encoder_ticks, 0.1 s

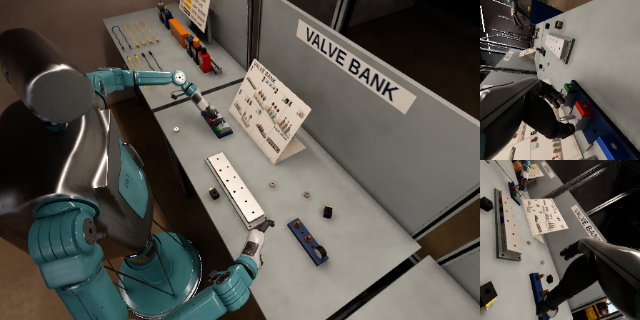R joints 5 39 1 111 76 -52 -56, 480 -260 173, 50 18 -84, 45 78 44, 96, tips 15 -12 123, 21 106 124, 4 106 125. L joints -2 62 -5 87 103 -45 -106, 450 459 81, 54 15 -83, -27 96 -1, 45, tips 15 -17 125, 24 -77 125, 7 -77 125. Torso joints 409. Base. Camera 328 -525 977, 16 59 -79, 97 -26 0
2110,2490,2058,3315,2912,1459,1415,96,15,-12,123,21,106,124,4,106,125,2029,2756,1995,3039,3221,1532,838,45,15,-17,125,24,-77,125,7,-77,125,409,0,0,2048

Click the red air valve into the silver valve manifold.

2110,2490,2058,3315,2912,1459,1415,96,15,-12,123,21,106,124,4,106,125,2030,2744,1996,3028,3223,1530,806,45,15,-17,124,24,-76,125,7,-77,125,409,0,0,2048
